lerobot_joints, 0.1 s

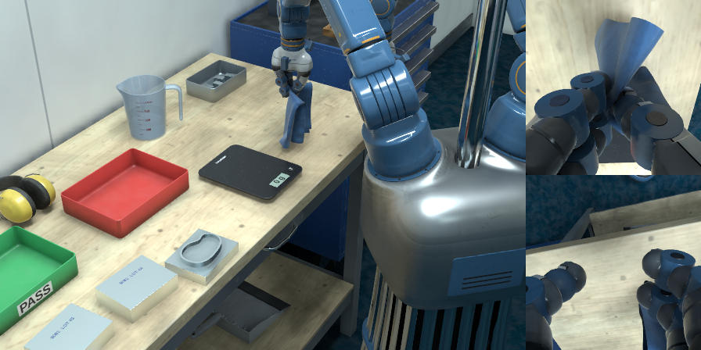R joints -26 43 9 109 -33 45 -60, 388 60 197, 0 0 -100, -51 86 0, 40, tips 0 -32 116, 15 30 117, -15 30 118. L joints -4 37 -16 103 -16 39 48, 480 252 160, 1 0 -100, -71 -71 0, 0, tips 0 8 118, 15 -10 121, -16 -9 120. Torso joints 329. Camera -1267 689 1093, 81 -17 -56, -21 -98 -1
{"right_j1.pos": -26.4, "right_j2.pos": 42.8, "right_j3.pos": 9.3, "right_j4.pos": 109.0, "right_j5.pos": -33.1, "right_j6.pos": 45.2, "right_j7.pos": -59.7, "right_grip.pos": 35, "right_thumb_x.pos": 0.0, "right_thumb_y.pos": -32.2, "right_thumb_z.pos": 116.2, "right_index_x.pos": 15.3, "right_index_y.pos": 30.2, "right_index_z.pos": 117.3, "right_middle_x.pos": -14.9, "right_middle_y.pos": 30.3, "right_middle_z.pos": 117.7, "left_j1.pos": -3.8, "left_j2.pos": 36.7, "left_j3.pos": -16.4, "left_j4.pos": 103.2, "left_j5.pos": -16.0, "left_j6.pos": 38.6, "left_j7.pos": 48.1, "left_grip.pos": 0, "left_thumb_x.pos": 0.0, "left_thumb_y.pos": 7.7, "left_thumb_z.pos": 117.9, "left_index_x.pos": 15.4, "left_index_y.pos": -10.2, "left_index_z.pos": 120.5, "left_middle_x.pos": -16.1, "left_middle_y.pos": -9.2, "left_middle_z.pos": 120.1, "t1.pos": 328.6}

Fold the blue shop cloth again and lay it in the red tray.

{"right_j1.pos": -26.4, "right_j2.pos": 42.8, "right_j3.pos": 9.3, "right_j4.pos": 109.0, "right_j5.pos": -33.1, "right_j6.pos": 45.2, "right_j7.pos": -59.7, "right_grip.pos": 35, "right_thumb_x.pos": 0.0, "right_thumb_y.pos": -31.6, "right_thumb_z.pos": 116.7, "right_index_x.pos": 15.3, "right_index_y.pos": 30.3, "right_index_z.pos": 117.3, "right_middle_x.pos": -14.8, "right_middle_y.pos": 30.4, "right_middle_z.pos": 117.6, "left_j1.pos": -5.7, "left_j2.pos": 34.6, "left_j3.pos": -16.8, "left_j4.pos": 105.3, "left_j5.pos": -16.3, "left_j6.pos": 39.3, "left_j7.pos": 49.5, "left_grip.pos": 0, "left_thumb_x.pos": 0.0, "left_thumb_y.pos": 1.2, "left_thumb_z.pos": 114.1, "left_index_x.pos": 15.2, "left_index_y.pos": -6.0, "left_index_z.pos": 118.6, "left_middle_x.pos": -15.4, "left_middle_y.pos": -7.0, "left_middle_z.pos": 119.6, "t1.pos": 328.6}
